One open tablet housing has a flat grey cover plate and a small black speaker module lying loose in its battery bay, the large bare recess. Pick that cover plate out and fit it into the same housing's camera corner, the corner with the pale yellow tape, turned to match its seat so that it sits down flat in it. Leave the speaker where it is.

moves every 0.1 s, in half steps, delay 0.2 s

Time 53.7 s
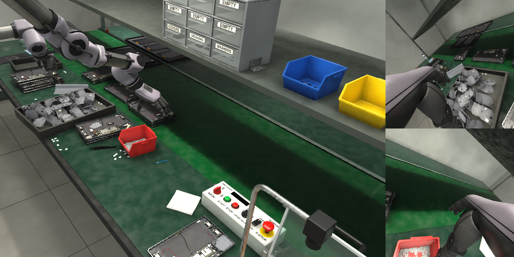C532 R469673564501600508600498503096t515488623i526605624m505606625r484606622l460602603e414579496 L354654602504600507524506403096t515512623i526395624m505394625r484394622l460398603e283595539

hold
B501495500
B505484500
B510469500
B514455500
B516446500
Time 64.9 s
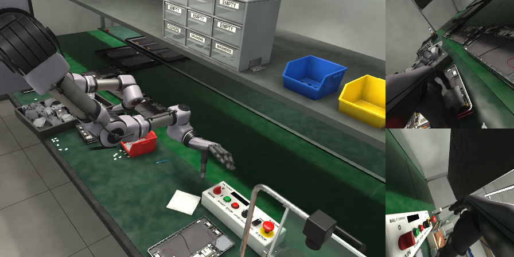C532 R533681477526564428580444479096t515488623i526605624m505606625r484606622l460602603e445632462 L433712599499600500567500426025t515481609i523427609m505455564r488458557l473461553e383631542

L500508500
L500504502
hold
hold
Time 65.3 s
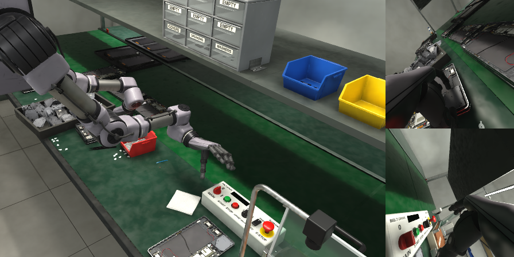C532 R533682477526564428580444479096t515488623i526605624m505606625r484606622l460602603e445632462 L433714599499600500566500425025t515481609i523427609m505455564r488458557l473461553e385629543

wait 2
L500502502
hold
L500502502
L500504500
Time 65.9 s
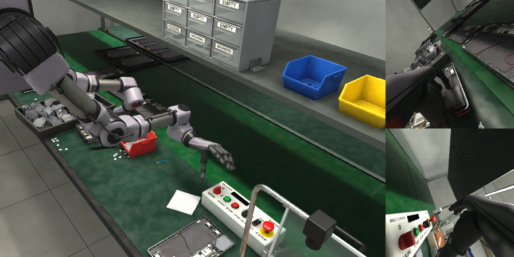C532 R533682477526564428580444479096t515488623i526605624m505606625r484606622l460602603e445632462 L433714600499600500566500425025t515481609i523427609m505455564r488458557l473461553e386629544

hold
L500504500
hold
L500502500
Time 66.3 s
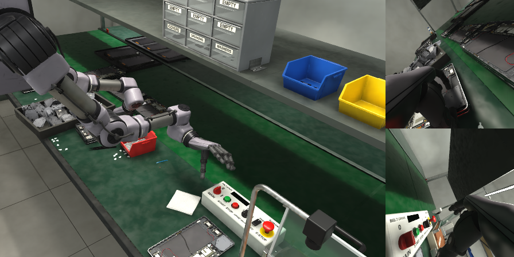C532 R533682477526564428580444479096t515488623i526605624m505606625r484606622l460602603e445632462 L433715600499600500566500425025t515481609i523427609m505455564r488458557l473461553e386628544

hold
hold
L500500498500502498500
hold
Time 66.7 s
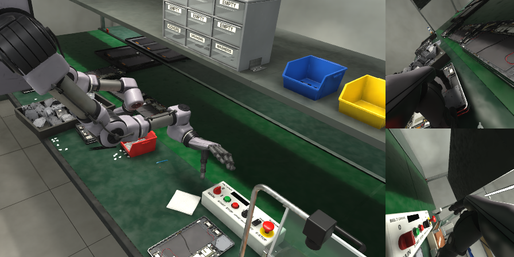C532 R533682477526564428580444479096t515488623i526605624m505606625r484606622l460602603e445632462 L433715600499600500566500425025t515481609i523427609m505455564r488458557l473461553e387628544

hold
hold
hold
L500502498
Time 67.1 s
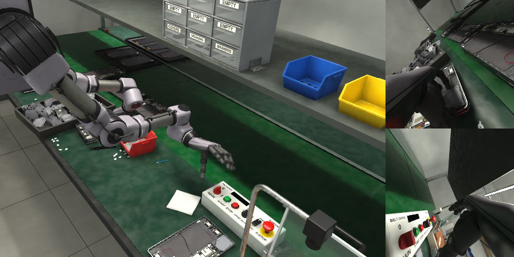C532 R533682477526564428580444479096t515488623i526605624m505606625r484606622l460602603e445632462 L433715599500600500566500425025t516481609i523427609m505455564r488458557l473461553e386629544

hold
hold
L500500500
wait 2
Lt500498499i500502500
Lt500500499i500501500
Lt500501500i500499500
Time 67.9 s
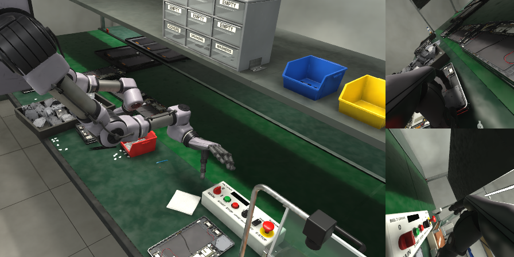C532 R533682477526564428580444479096t515488623i526605624m505606625r484606622l460602603e445632462 L433716599500600500566500425025t515481609i523426609m505455564r488458557l473461553e386629544

hold
Lt500502501i500498500
Lt500504501i500496501m500501503r500501503l500501502
Lt500505501
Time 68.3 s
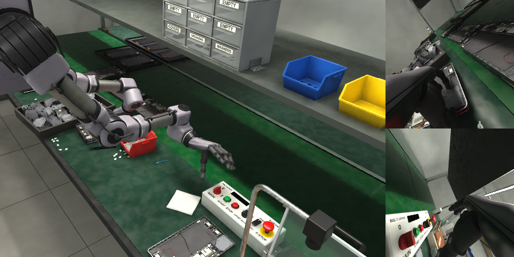C532 R533682477526564428580444479096t515488623i526605624m505606625r484606622l460602603e445632462 L433716599500600500566500425026t515481609i523426610m505455564r488458557l473461553e386629544

Lt500505501
Lt500504501m500500501
hold
L500500498t500502501
L500496498
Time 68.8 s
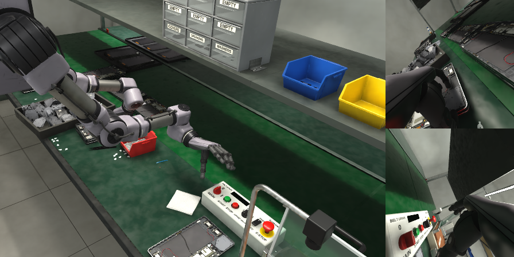C532 R533682477526564428580444479096t515488623i526605624m505606625r484606622l460602603e445632462 L433715600500600500566500425032t515486609i524422611m505456567r489459560l473462555e386629544

L500486498t500501501m500500501
L500476500t500499500m500500504r500500503l500500502
L500470500m500500505r500501504l500501504
L498470500m500500505r500501504
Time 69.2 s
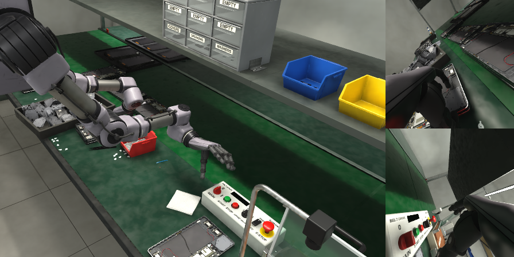C532 R533682477526564428580444479096t515488623i526605624m505606625r484606622l460602603e445632462 L434713599500600500566500425033t515487610i524422611m505456568r489459561l473462555e384630542

L500474500r500500503l500500503
L500482500m500500502
Ll500500501
hold
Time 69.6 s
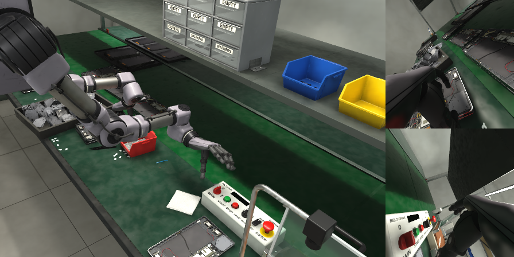C532 R533682477526564428580444479096t515488623i526605624m505606625r484606622l460602603e445632462 L433708599500600500566500425032t515486610i524422611m505457573r489460565l473462559e382632540

L500500500
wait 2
L496478497507500495500t500503504i500496505
L491454491514500486500t500507509i501493510
L483442481524500477500t500509513i501490514
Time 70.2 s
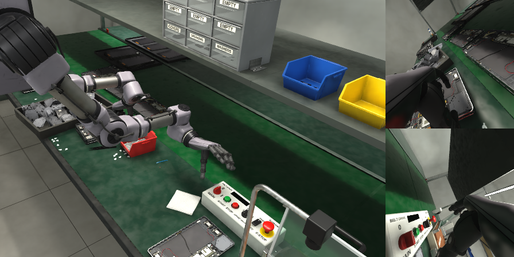C532 R533682477526564428580444479096t515488623i526605624m505606625r484606622l460602603e445632462 L434707599500600500566500425032t515486610i524422611m505457574r489460566l473463560e382633540

L477440476530500472500t500509510i501491510
L474444474535500467500t500510506i501492505
L470450471536500463500t500510502i501490501
L468462469536500463500t500510500i501489500
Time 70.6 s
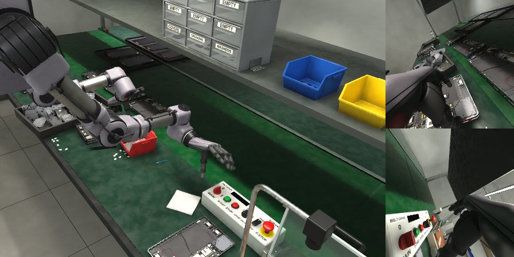C532 R533682477526564428580444479096t515488623i526605624m505606625r484606622l460602603e446632462 L431695597517597517566502425049t515497623i524409625m505457574r489460566l473463560e366643524

L470472471535500465500t500509499i501490499
L477482476531500470500t500507498
L484492484521500479500
L491496491512500488500
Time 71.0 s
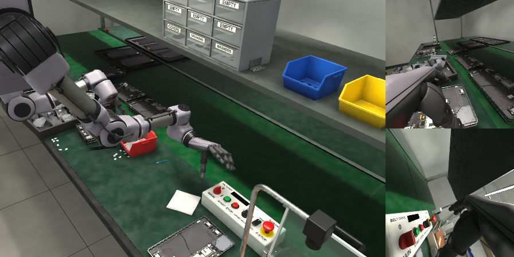C532 R533682477526564428580444479096t515488623i526605624m505606625r484606622l460602603e446632462 L426687592540583539566504425068t515509624i526396625m505457574r489460566l473463560e352646508

L497500495505500495500
L500500500
hold
hold
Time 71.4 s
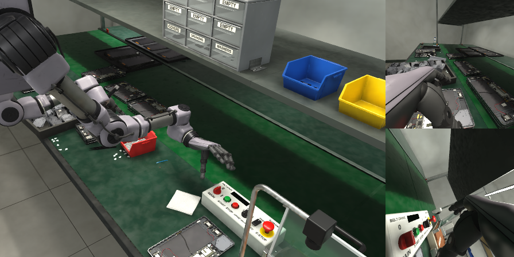C532 R533682477526564428580444479096t515488623i526605624m505606625r484606622l460602603e446632462 L424686590546577545566504425070t515512623i526396625m505457574r489460566l473463560e349646504

hold
hold
hold
hold
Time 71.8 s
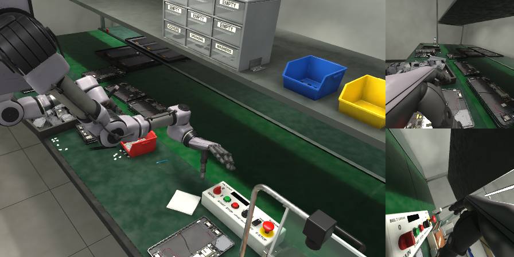C532 R533682477526564428580444479096t515488623i526605624m505606625r484606622l460602603e445632462 L424686590546577545566504425070t515512623i526396625m505457574r489460566l473463560e349646504

hold
hold
hold
hold
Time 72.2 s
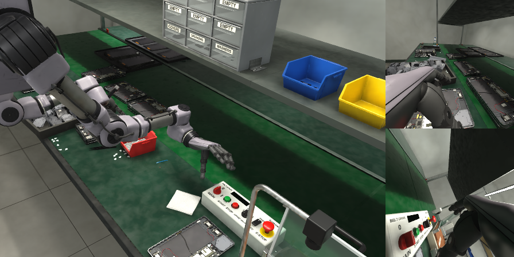C532 R533682477526564428580444479096t515488623i526605624m505606625r484606622l460602603e445632462 L424686590546577545566504425070t515512623i526396625m505457574r489460566l473463560e350646504

hold
hold
hold
hold
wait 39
done
